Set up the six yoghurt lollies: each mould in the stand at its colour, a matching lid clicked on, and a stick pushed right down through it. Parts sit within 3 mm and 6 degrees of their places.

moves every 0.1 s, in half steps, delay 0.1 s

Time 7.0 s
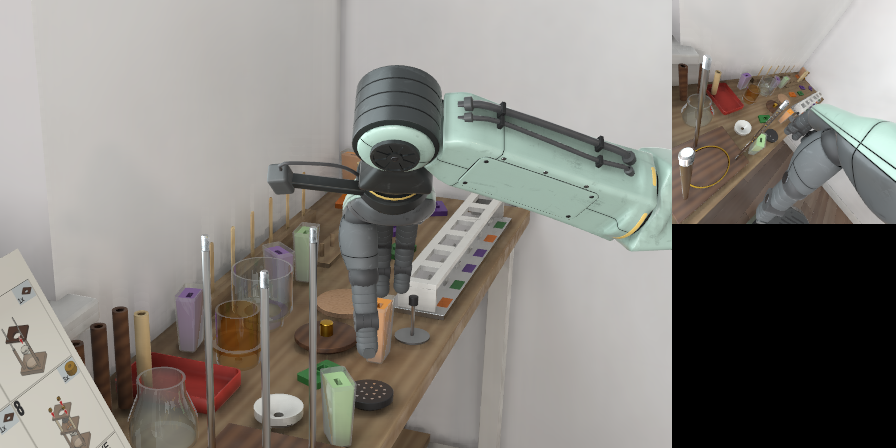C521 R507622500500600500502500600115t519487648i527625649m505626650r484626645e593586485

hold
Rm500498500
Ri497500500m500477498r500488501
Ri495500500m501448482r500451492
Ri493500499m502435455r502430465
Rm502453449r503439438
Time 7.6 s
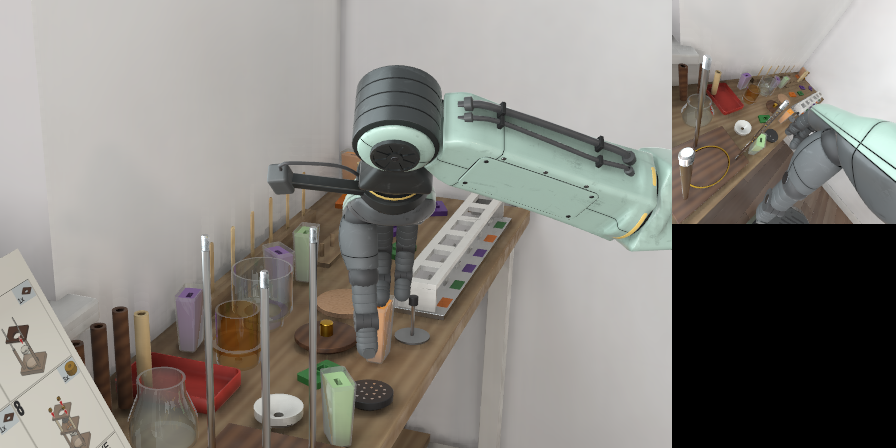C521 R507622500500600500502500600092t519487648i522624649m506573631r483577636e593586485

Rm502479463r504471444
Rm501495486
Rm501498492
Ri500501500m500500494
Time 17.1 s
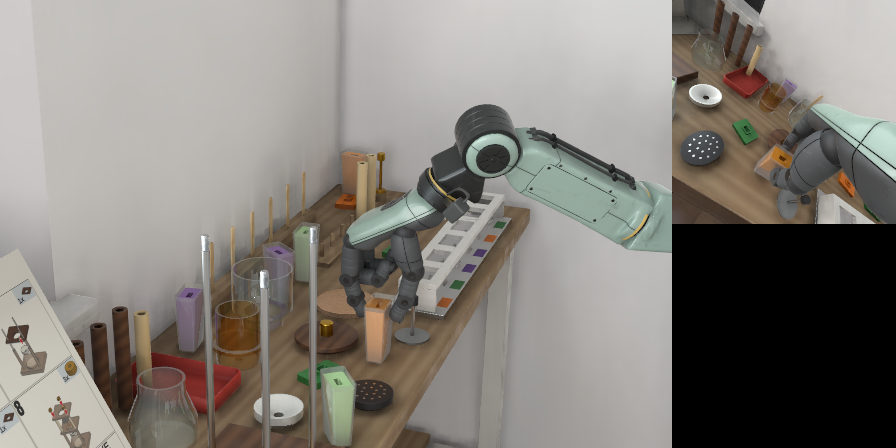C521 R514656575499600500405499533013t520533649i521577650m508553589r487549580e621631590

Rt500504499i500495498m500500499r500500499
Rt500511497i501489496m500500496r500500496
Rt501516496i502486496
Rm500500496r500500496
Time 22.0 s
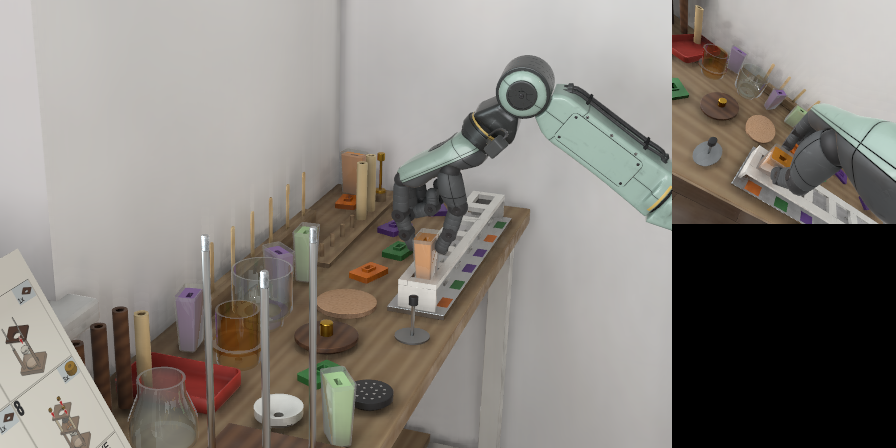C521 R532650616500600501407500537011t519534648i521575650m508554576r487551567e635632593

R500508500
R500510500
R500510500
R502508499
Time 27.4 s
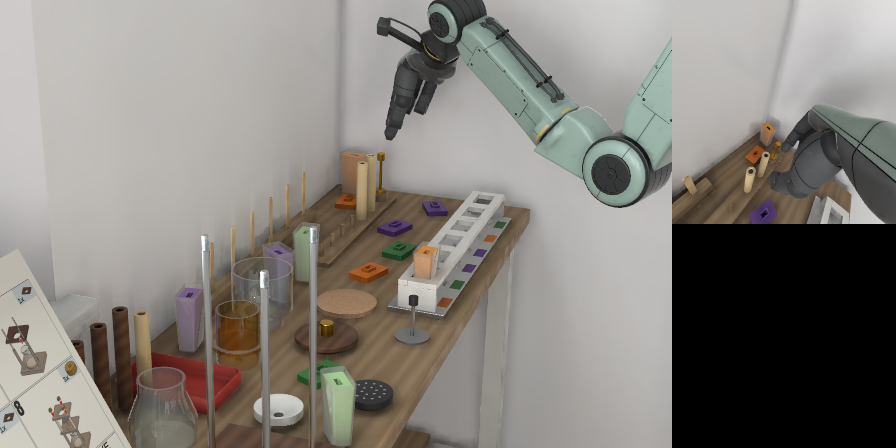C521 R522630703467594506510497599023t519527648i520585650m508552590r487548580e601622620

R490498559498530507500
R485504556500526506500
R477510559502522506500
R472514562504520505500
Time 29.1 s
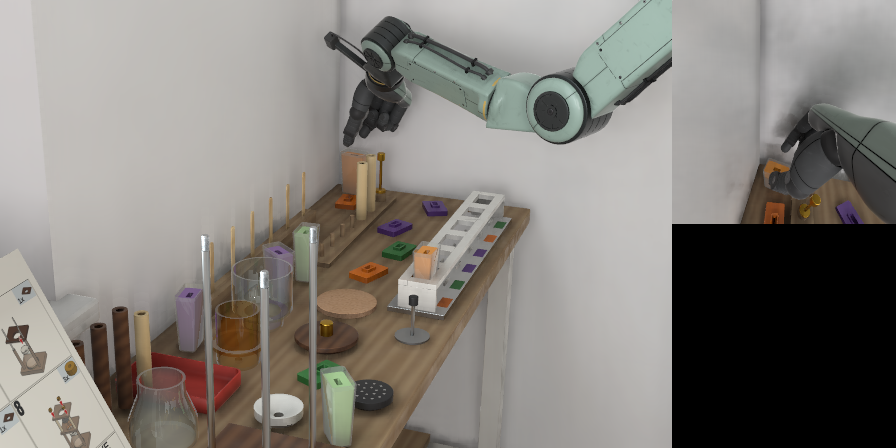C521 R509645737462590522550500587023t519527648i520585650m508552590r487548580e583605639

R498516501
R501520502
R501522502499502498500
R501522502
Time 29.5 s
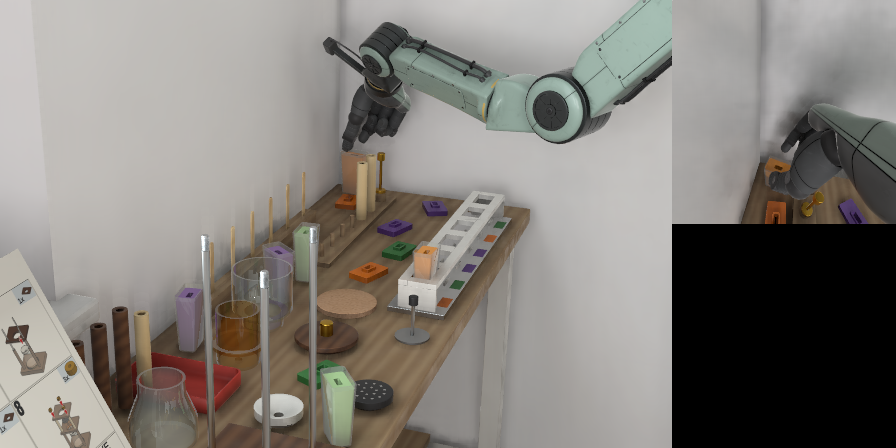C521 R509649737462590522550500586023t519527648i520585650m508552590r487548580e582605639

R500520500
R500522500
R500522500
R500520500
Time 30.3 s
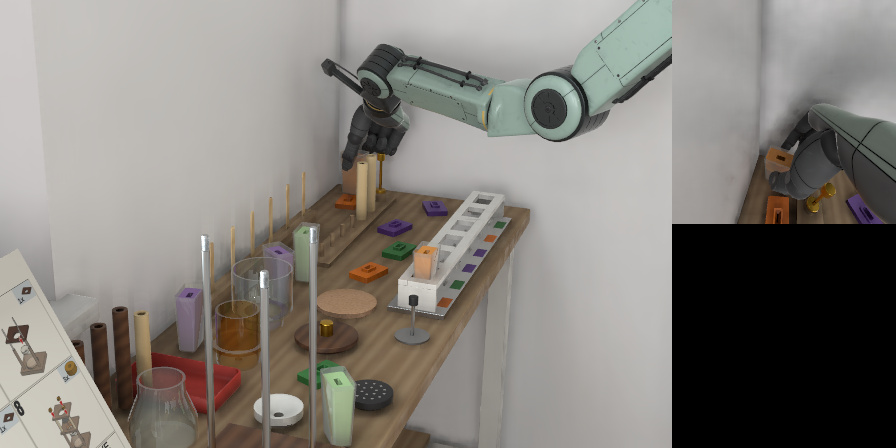C521 R509656737463590522551499586023t519527648i520585650m508552590r487548580e582605639

Rt500501500i500498500
Rt500504500i501495500
Ri501494500
Ri501494500
Rt500503500i500495500
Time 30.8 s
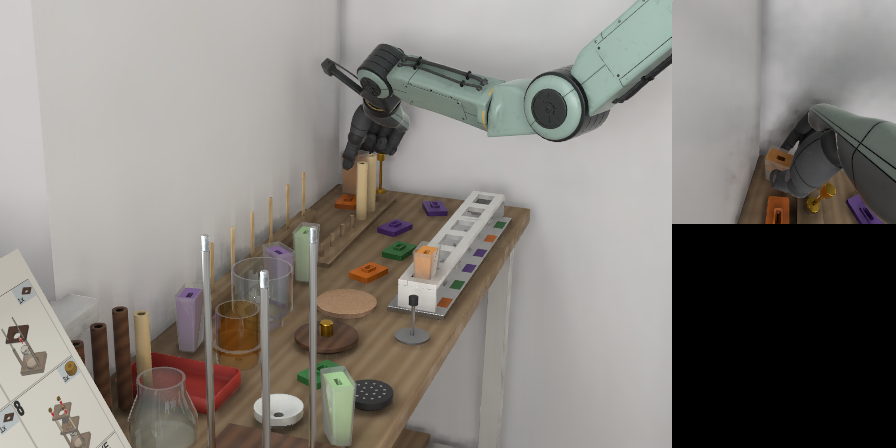C521 R509656737463590522551499586017t519530648i521580650m508552590r487548580e582605639

Rt500503500i500495500
Ri500495500
Rt500499500i500498499
Rt500505499i501493498m500500498r500500499
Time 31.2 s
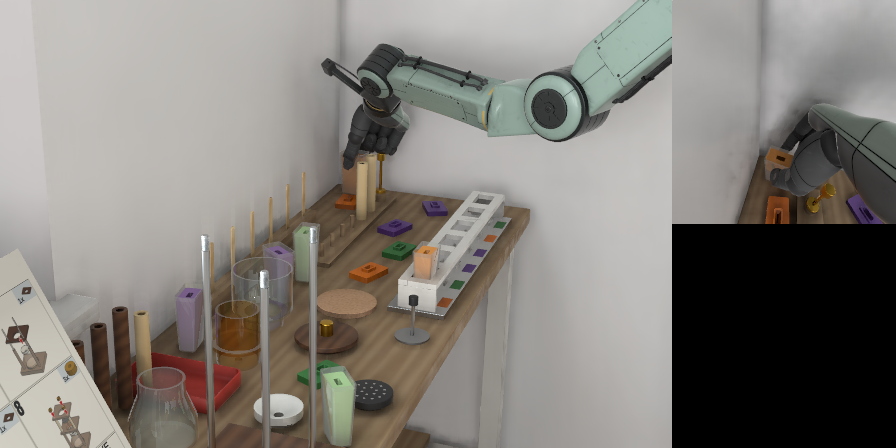C521 R509656737463590523551499586014t519531649i521576651m508552590r487548580e582605639

Rt501512497i502489496m500499496r500500496
Rt501516496i502486496
Ri502487496m500500496r500500496
Ri502487496m500500496r500500497
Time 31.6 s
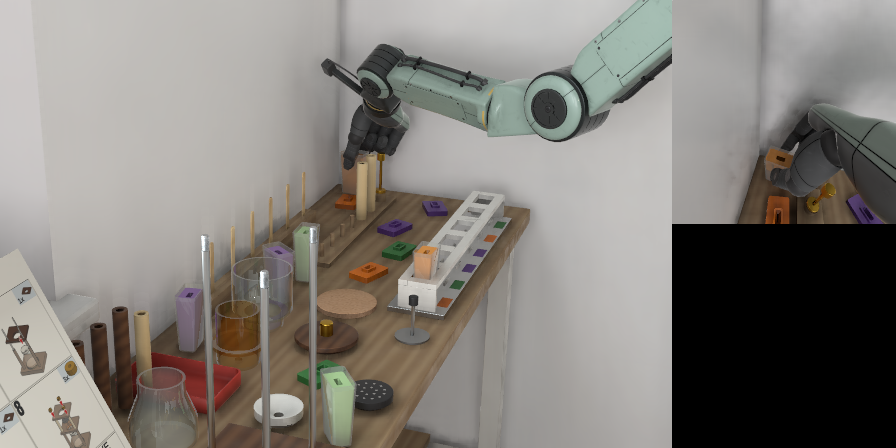C521 R509657737463590522551499586011t519533648i521574650m508552586r487548576e582605639

Rm500500496r500500497
Rt502514497m500500496r500500497
R500498500m500500496r500501497
R502490499
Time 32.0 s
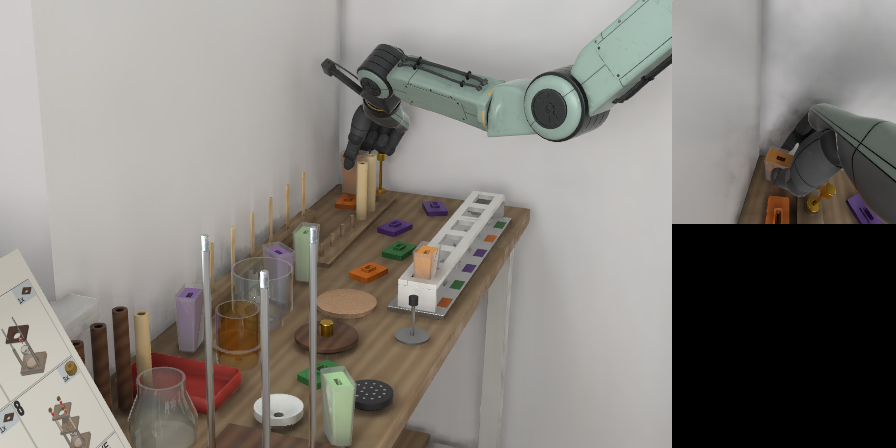C521 R509656737463590522551499586011t519533648i521574650m509552581r487548572e582605639

R501478498m500500496r500501497
R501464498
R501452498
R503440497m500502499r500501498
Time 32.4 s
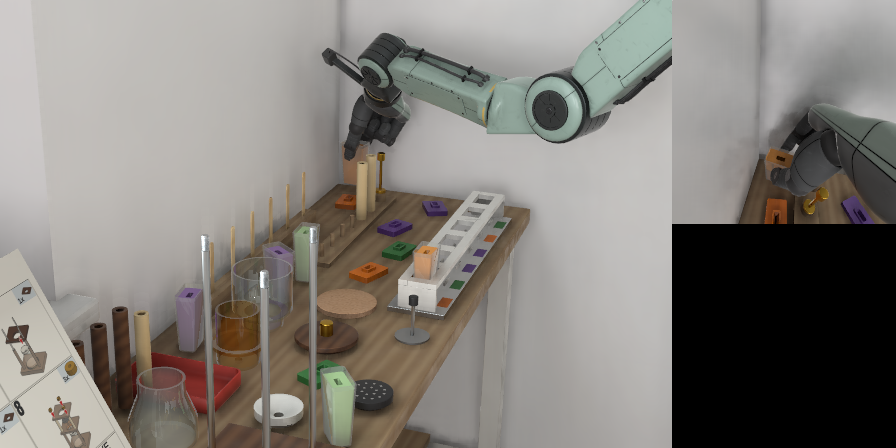C521 R509649737463590523551499586011t519533648i521574650m509552577r487549569e582605639

R503430497
R503424495
R504424493500498500500m500500499r500502500
R511440482500490500500
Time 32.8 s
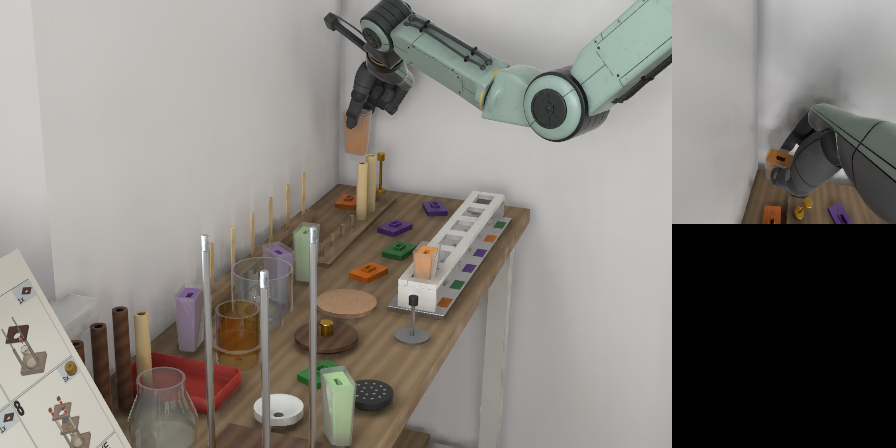C521 R510635736463590523551499586012t519533648i521574650m509554576r487550567e582605639

R523460471500480500500
R532478460500472500500
R536488452500468500500
R538494450499466498500
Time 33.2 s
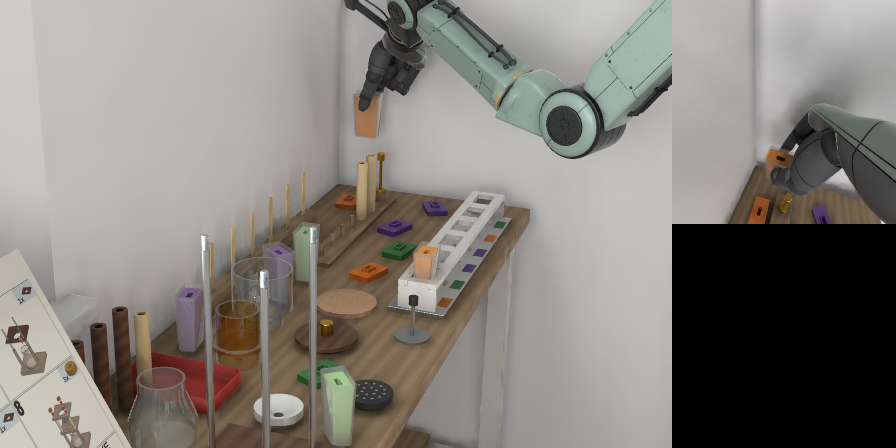C521 R516626727459590515533499594012t519533648i521574650m509554575r487552568e590612634

R538496450499466498500
R538496450498466501500
R539498449498464501500
R541500449498464501500
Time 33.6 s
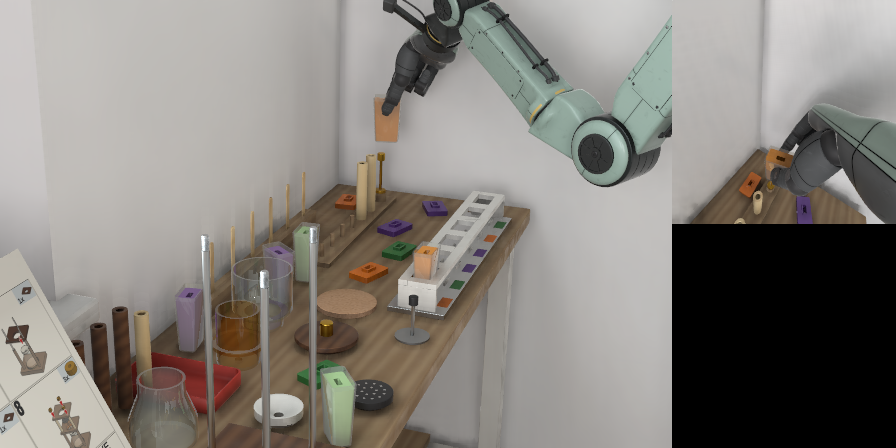C521 R524625715457590504507499600012t519533648i521574650m509554575r487552568e601620628

R542500450498466501500
R536502460500466500500
R528504469500466500500
R526506474498466501500
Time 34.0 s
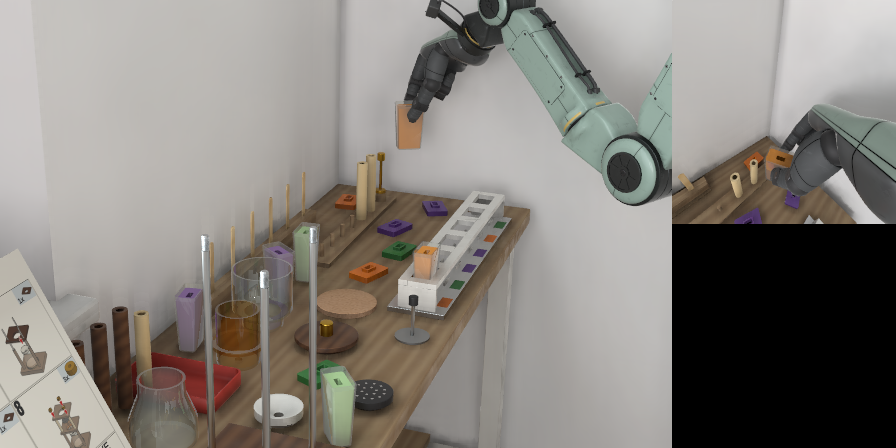C521 R532625705457590494481498598012t519533648i521574650m509554575r487552568e610624624

R524506474498466501500t503515496
R526506474498466501500
R526506474498466499500
R526506474499466498500
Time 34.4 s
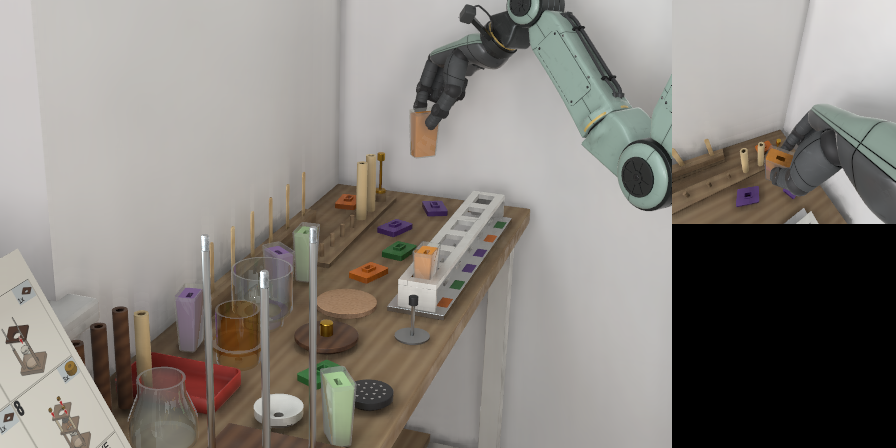C521 R538627700460590483459499591012t520533648i521574650m509554575r487552568e614625623

R526506474500466500500
R527506471498466501500
R527506471498466501500
R526506474498466501500
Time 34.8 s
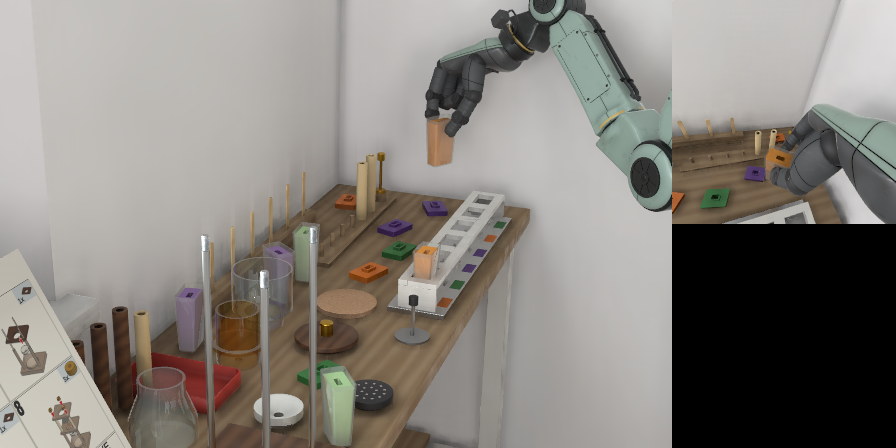C521 R544628693466590474437499578012t520533648i521574650m509554575r487552568e618626624

R526506474498466501500
R526506474499468498500
R526508474499468498500
R521508477498466501500
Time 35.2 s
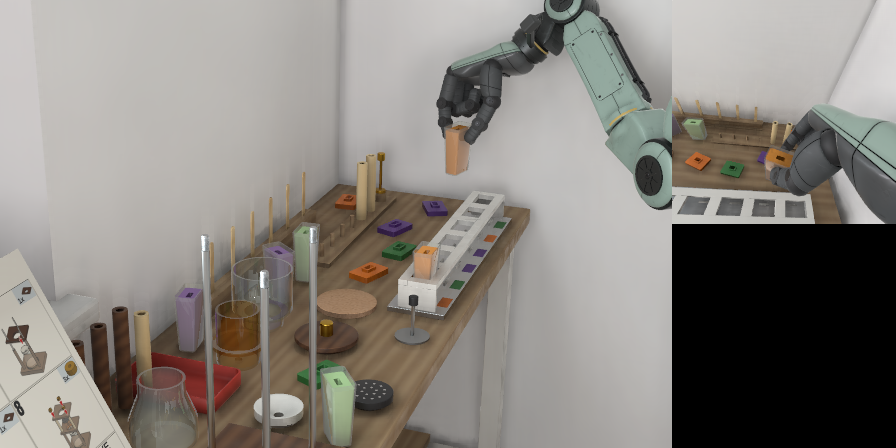C521 R551630686475591466417499556012t520533648i521574650m509554575r487552568e620625625

R518510482498466501500
R518516482499472498500
R515524481499480498500
R513536486498488499500
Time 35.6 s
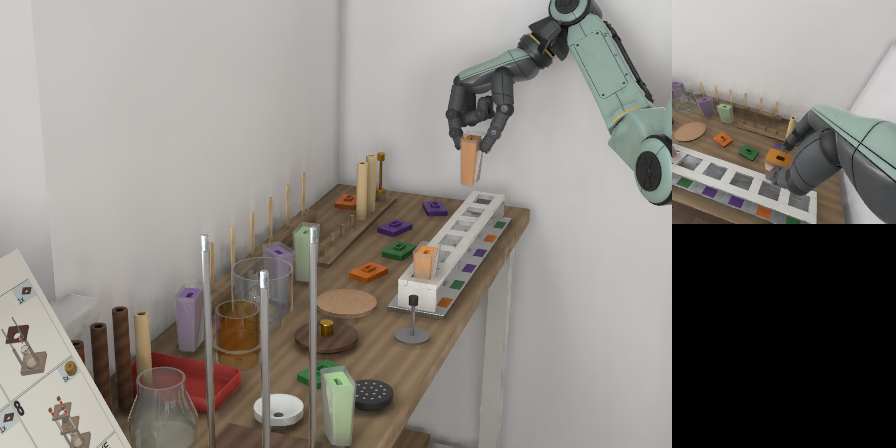C521 R555633682483591461408499539012t520533648i521574650m509554575r487552568e621625627

R508542491
R503536497
R500524500
R501512502
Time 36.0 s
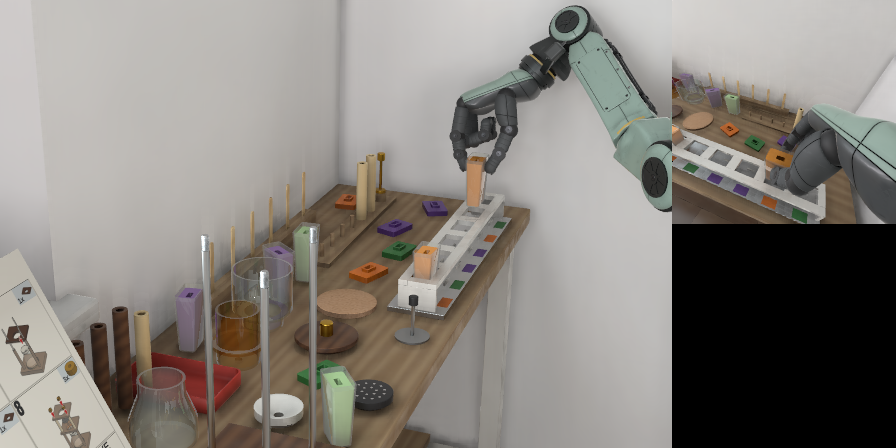C521 R556641680484590460406500535012t520533648i521574650m509554575r487552568e622626624

hold
hold
hold
R499502498
R499506498
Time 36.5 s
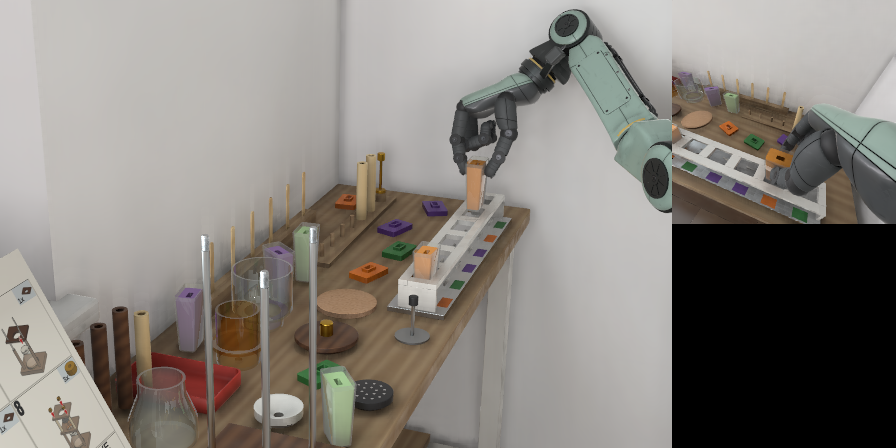C521 R556642681484590460407500536012t520533648i521574650m509554575r487552568e623626624

R500508500
R500510500
R500512500
R500512500
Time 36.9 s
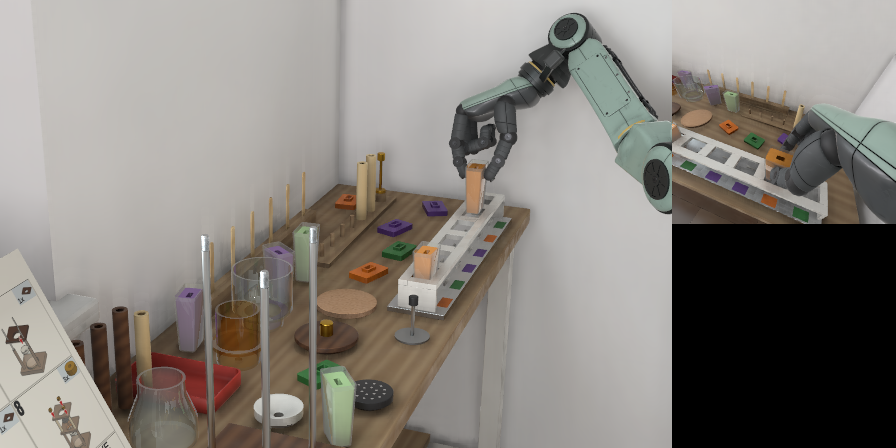C521 R556644680484590460407500536012t520533648i521574650m509554575r487552568e623627623

R500510500
R500510500
R500510500
R499510498t501514496
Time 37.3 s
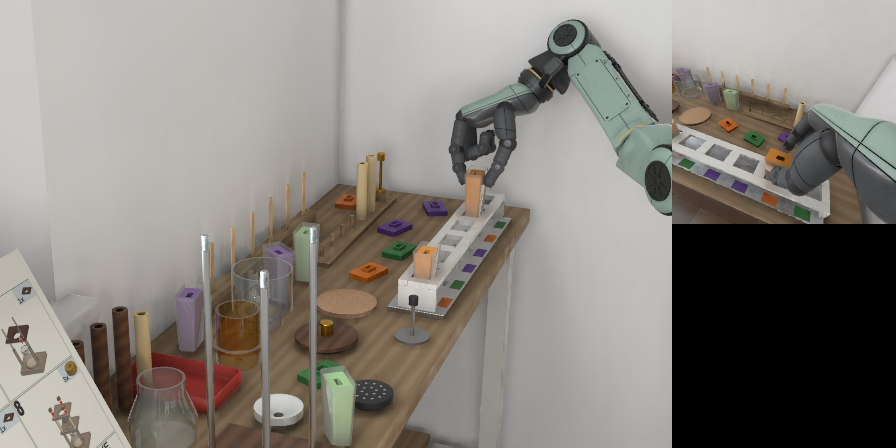C521 R556647680484590460407500536012t520533648i521574650m509554575r487552568e623627622

R499510498
R500510500
R501510502
R500510500
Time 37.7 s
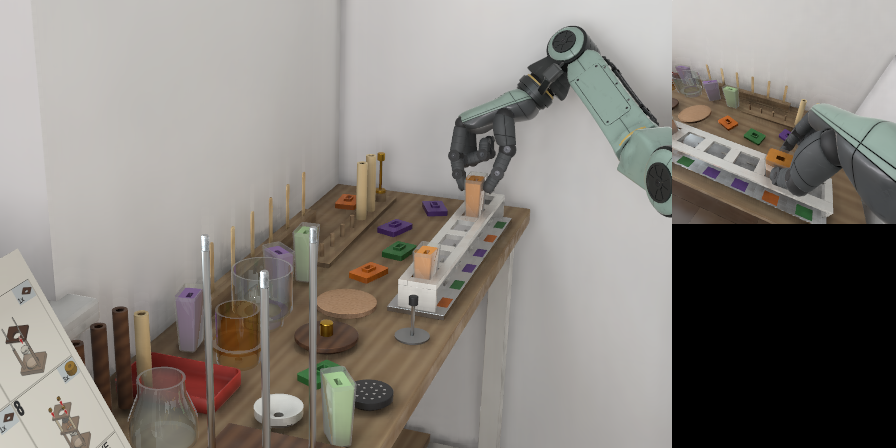C521 R556649680484590460407500536012t520533648i521574650m509554575r487552568e623627621

R500510500
R500510500
R500510500
R500512500
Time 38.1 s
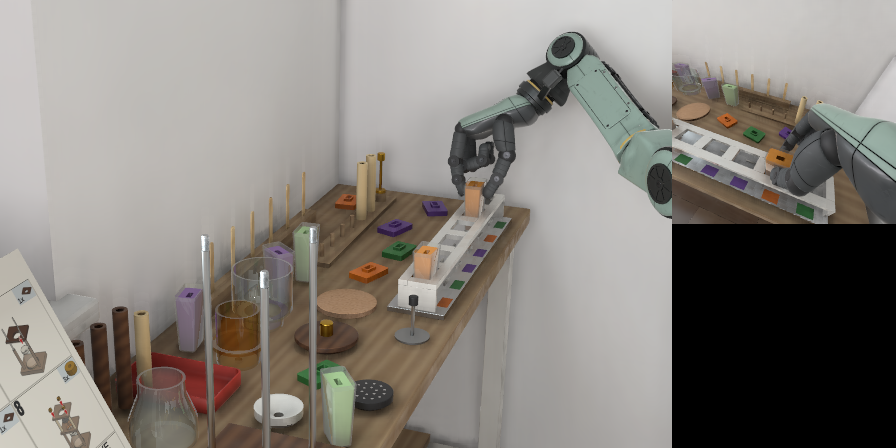C521 R556652680484590460407500536012t520533648i521574650m509554575r487552568e624627620

R500512500
R500510500
R500510500
R500510500
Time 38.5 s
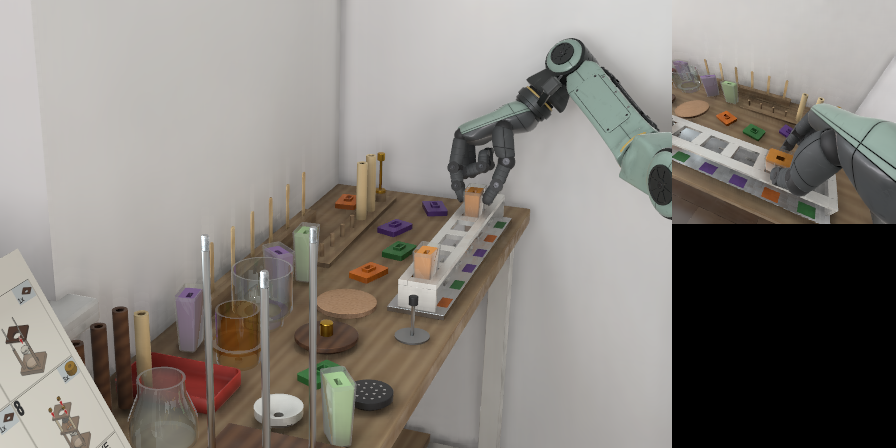C521 R556654680484590460407500536012t520533648i521574650m509554575r487552568e624627620

R502508499
R500498500
hold
R500500500
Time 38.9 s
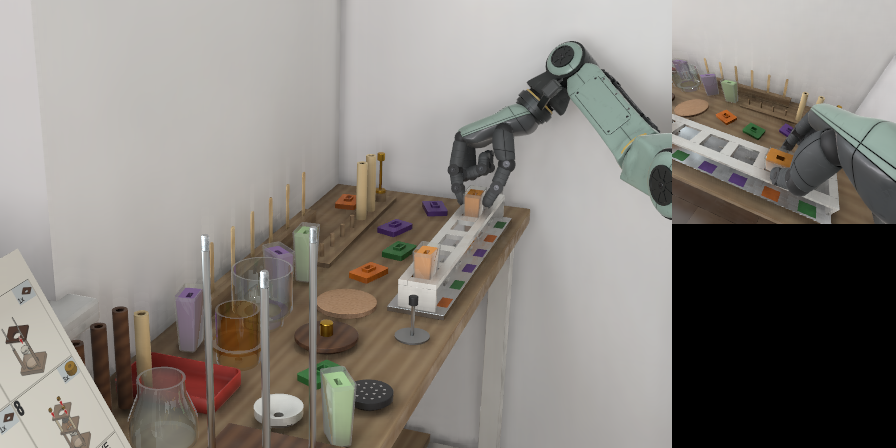C521 R556654680484590460407500536012t520533648i521574650m509554575r487552568e624628620

hold
hold
hold
Rt500509498i501491498
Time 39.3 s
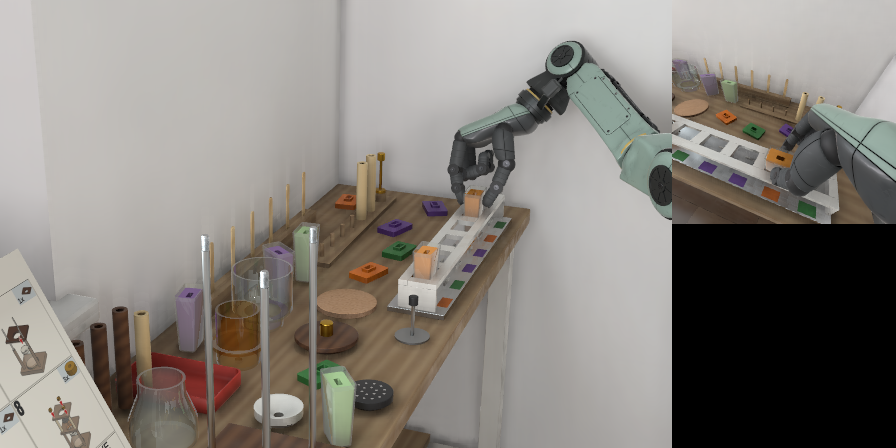C521 R556655680484590460407500536012t520533648i521574650m509554575r487552568e624628620

Rt500502500i500498500
Rt500499500i500501500
hold
Rt500499500
Ri500501500
Rt500496500i499504500
Rt500492500i498511500m500499505r500498504
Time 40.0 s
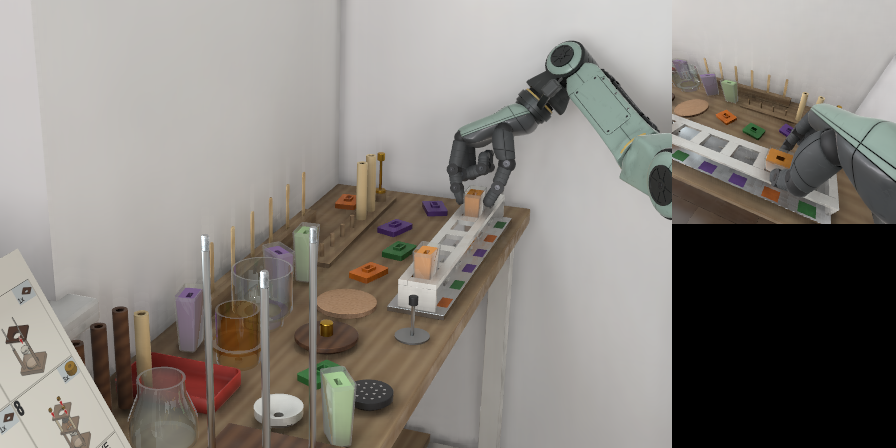C521 R556655680484590460407500536015t520531648i521577650m509554575r487552568e624628620

Rt500493500i499509500m500499507r500497507
Rt500497500m499500507r500497508
Rm499500507r500499506
Rt500501501m499500507r500499505
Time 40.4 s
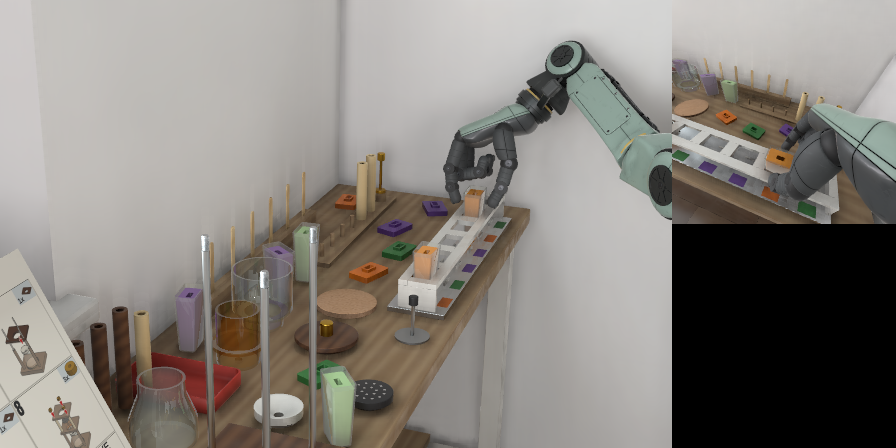C521 R556655680484590460407500536026t519524648i520587650m508553583r487549576e624628620

R500498500m500500506
R500490500t500501500m500500503
R502478499m500500502r500500501
R501466498m500500501
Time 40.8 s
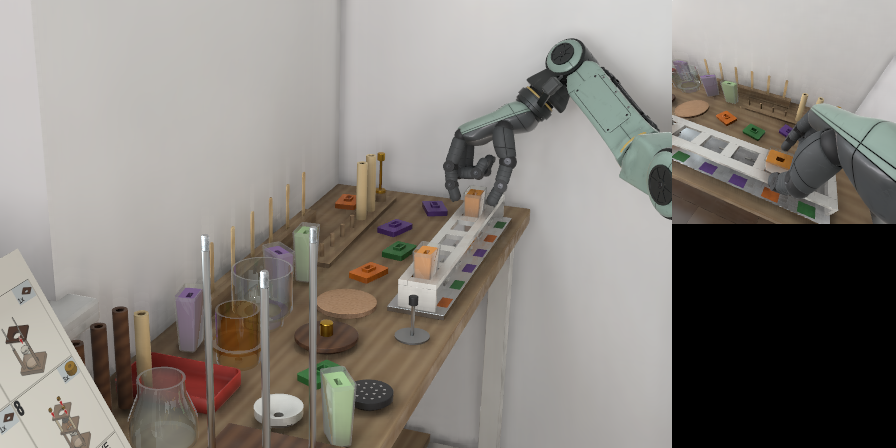C521 R556652680484590460407500536025t520526649i520587650m508552589r487548579e624627620

R497454497
R488444495
R478444488502500499500
R457460475508498498500
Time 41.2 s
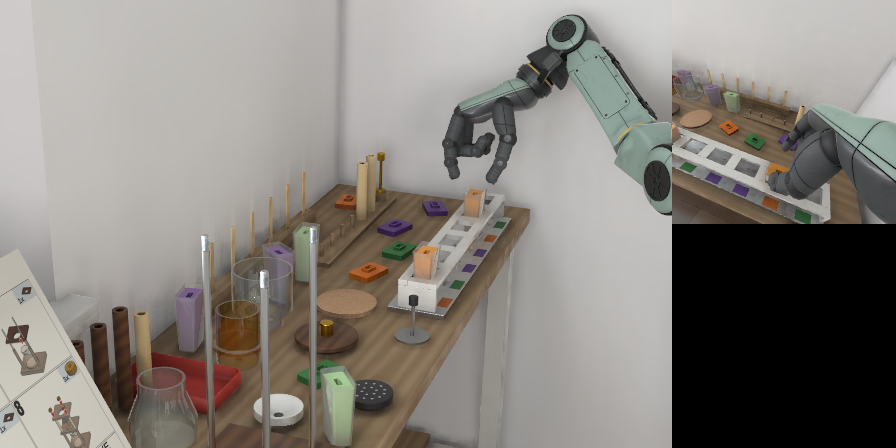C521 R555642679484590460407499536025t520526648i520587650m508552589r487548579e623627622

R441478463512496497500
R434492459513496496500
R434498459512498497500
R434500459512498497500
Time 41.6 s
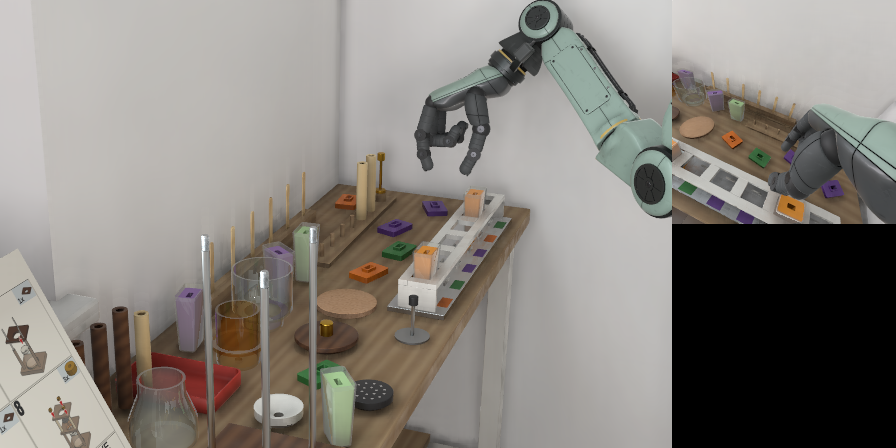C521 R540638670488594469406499533025t520526648i520587650m508552589r487548580e617627619

R435500461512496497500
R435500461512496497500
R434500459512498499500
R432500459512498499500
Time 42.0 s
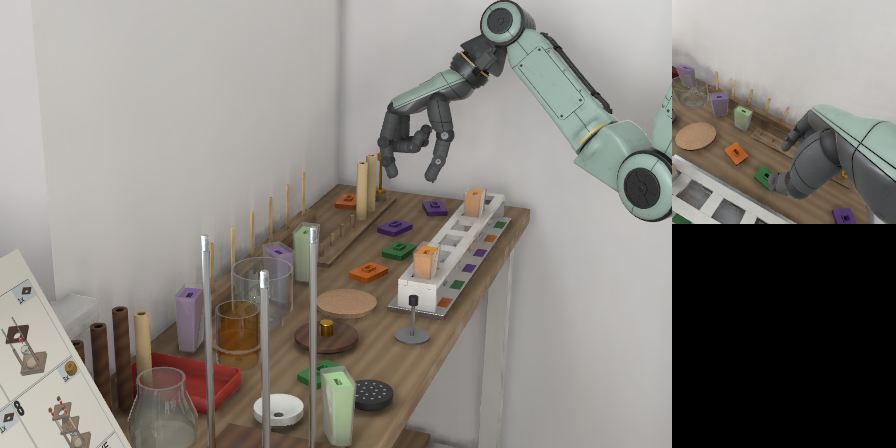C521 R527638663492597477405500531025t520526648i520587650m508552589r487548580e613626617

R433498461512498497500
R433498461512496497500
R434498459512496499500
R434500459512496499500
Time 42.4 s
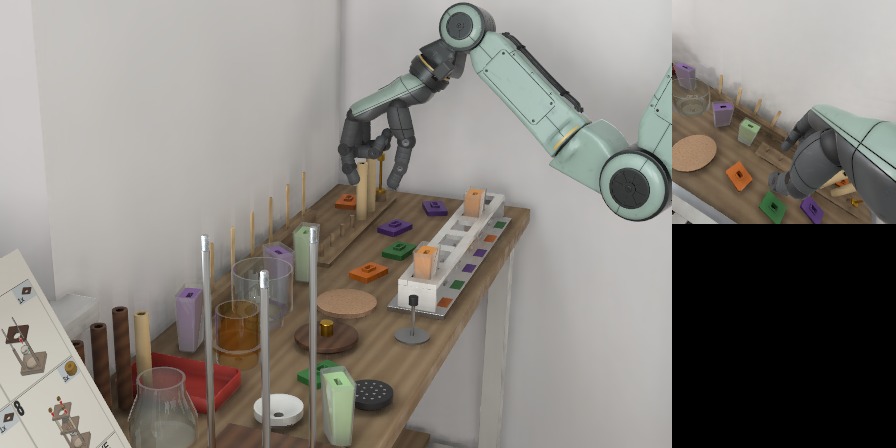C521 R510638653496599487404500528025t520526648i520587650m508552589r487548580e604625614

R434500459512498499500
R436500458512498497500
R436504460512496497500
R439516463512496499500
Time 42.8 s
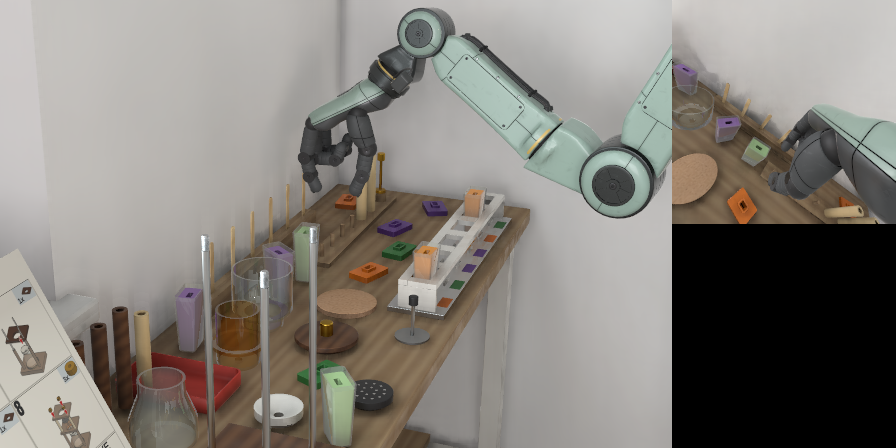C521 R497638645498600494404500526025t520526648i520587650m508552589r487548580e597623612

R449532469512498499500
R472552481
R490560493
R500556500
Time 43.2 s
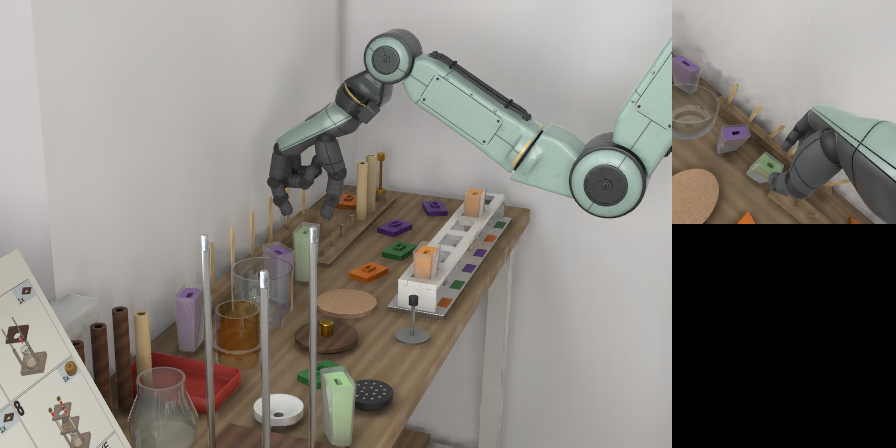C521 R488649639500600501403500525025t520526648i520587650m508552589r487548580e593622608

R502544501
R501530502
R500520500
R502510499
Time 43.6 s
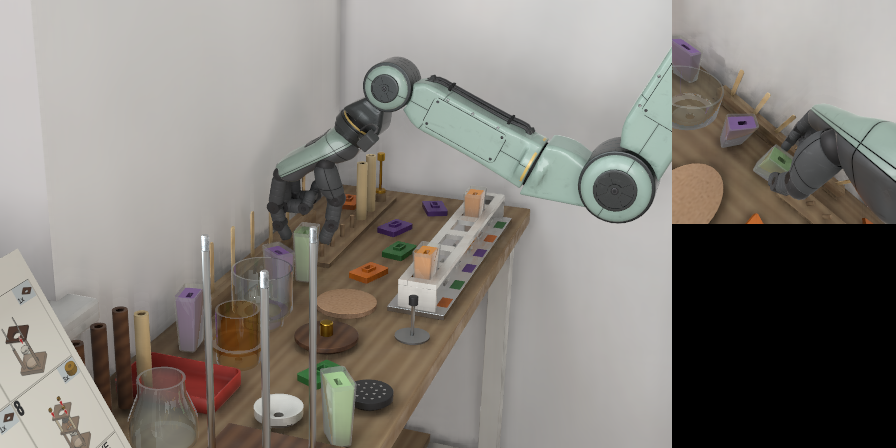C521 R488656640500600501403500525025t520526648i520587650m508552589r487548580e595623607

hold
hold
Ri500499500
Rt500503500i500496500
Rt500504500i500495500
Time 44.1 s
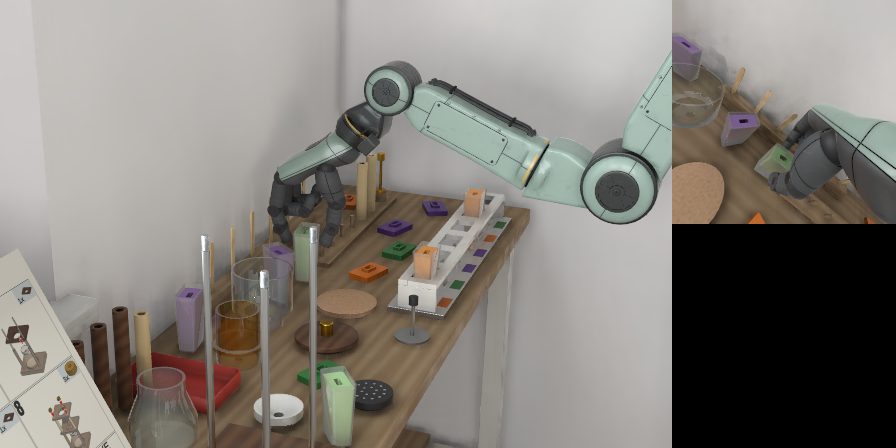C521 R488657639500600501403499525024t520526648i520586650m508552589r487548580e596623607

Rt500504500i500495500
Rt500504500i501494500
Rt500503500i501494500
Rt500503500i501494500
